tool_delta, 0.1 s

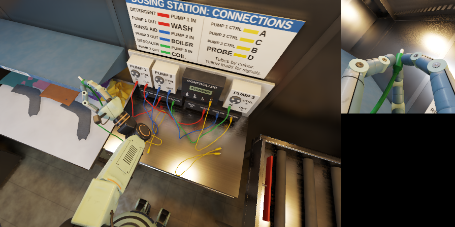R -300 437 355, -66 -52 54, 72 -21 66, 12, tips 0 -13 146, 12 7 146, -12 7 146. Base. Camera 1909, -2 88 48, 100 2 0

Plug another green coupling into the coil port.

R525515531491505495488t500505498i495497498m509495495
